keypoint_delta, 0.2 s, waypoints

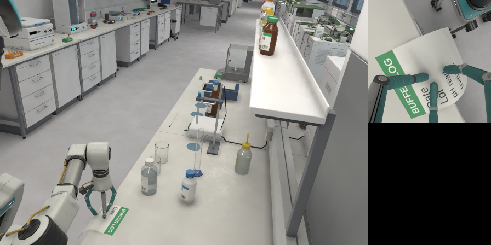R -259 879 889, 0 100 0, -35 0 94, 25, tips 0 -8 198, 31 18 199, -5 12 193. Base. Camera 890, 3 45 89, 100 -7 0

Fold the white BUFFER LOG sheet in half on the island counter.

R507501499494500497490498505t500497501i500499500m500500500 B500500500
